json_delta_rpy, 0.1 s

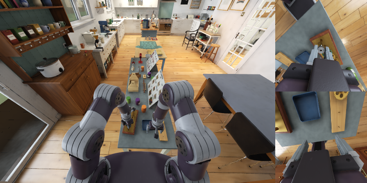R 325 -131 134, 0 0 -100, 0 -100 0, 94. L 378 81 121, 0 -1 -100, 73 69 -1, 25. Base. Camera 24 0 865, 72 0 -70, 0 -100 0

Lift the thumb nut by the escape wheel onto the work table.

{"left": {"position": {"x": -1.3, "y": 0.2, "z": 0.5}, "rotation": {"roll": 0.0, "pitch": 0.0, "yaw": -2.3}, "grip": 0.22}}
